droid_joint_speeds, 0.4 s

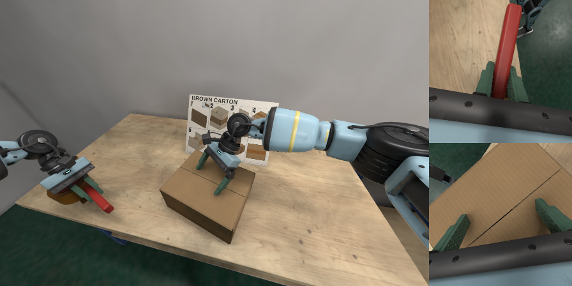R joints 114 20 -98 83 -56 66 -70, 478 22 920, -32 49 -81, 84 55 0, 109. L joints 129 70 -122 90 -55 78 -114, 436 400 886, -23 -45 -86, -84 54 -6, 22. Torso joints 416. Base. Head 0 41. Camera 192 0 1331, 75 0 -66, 0 -100 0

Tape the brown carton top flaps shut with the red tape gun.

[-0.01, 0.00, 0.00, -0.01, 0.00, 0.00, -0.01, 0.00, 0.34, 0.29, 0.23, 0.63, -0.01, 0.37, 0.17, 1.00, 0.002, 0.000, 0.000, 0.000, 0.00, 0.00]
